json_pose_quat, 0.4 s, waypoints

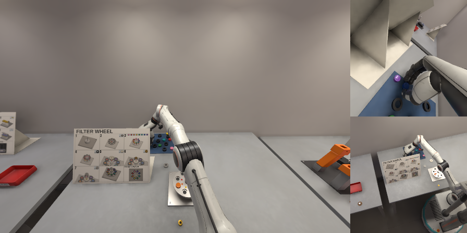R 723 354 30, 0 0 -100, -9 100 0, 27, tips 21 42 176, 34 91 178, 9 90 178, -14 57 94, -31 55 85. Base. Camera 34 155 629, 88 -2 -47, -3 -100 0
{"arm": {"position": [0.723, 0.354, 0.030], "rotation": [0.002, 0.046, -0.999, 0.001], "gripper": 0.027, "thumb": [0.021, 0.042, 0.176], "index": [0.034, 0.091, 0.178], "middle": [0.009, 0.090, 0.178], "ring": [-0.014, 0.057, 0.094], "little": [-0.031, 0.055, 0.085]}, "base": [0.000, 0.000, 0.000]}

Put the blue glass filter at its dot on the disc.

{"arm": {"position": [0.723, 0.354, 0.027], "rotation": [0.002, 0.047, -0.999, 0.001], "ring": [-0.014, 0.056, 0.093], "little": [-0.030, 0.055, 0.085]}}
